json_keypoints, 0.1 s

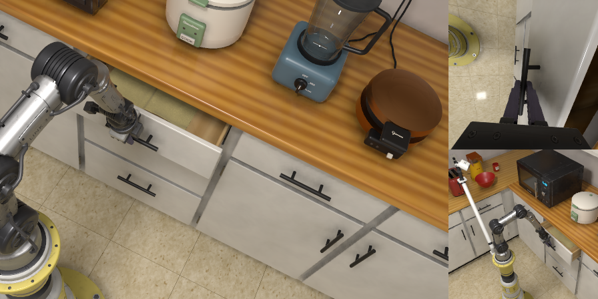R 403 -50 774, 33 -4 -94, 94 0 33, 12. Camera -218 -306 1871, 55 2 -84, 38 -89 23
{"arm": {"points": [362.6, -44.8, 886.7, 387.5, -50.1, 768.4, 417.6, -50.0, 779.0]}}

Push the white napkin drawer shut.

{"arm": {"points": [398.2, -45.9, 884.1, 433.7, -50.8, 768.7, 459.3, -50.9, 780.0]}}
